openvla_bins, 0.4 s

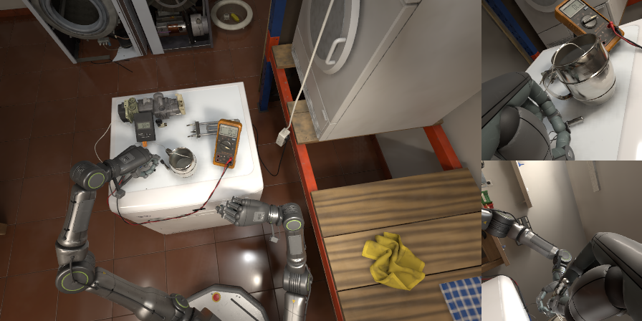R -68 167 907, -83 -22 50, -52 4 -85, 0, tips 18 46 148, 19 66 148, 8 54 75, -12 51 67, -26 49 60. L -332 32 981, 15 30 94, -62 77 -14, 0, tips 22 -46 131, 23 -59 126, 8 -54 75, -12 -51 66, -26 -50 60. Camera 965, 1 -38 -93

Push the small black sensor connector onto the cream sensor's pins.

128 128 128 128 128 128 0 128 128 128 128 128 128 128 128 128 128 128 128 128 128 128 132 150 143 115 108 141 0 128 128 128 128 128 128 128 128 128 128 128 128 128 128 128
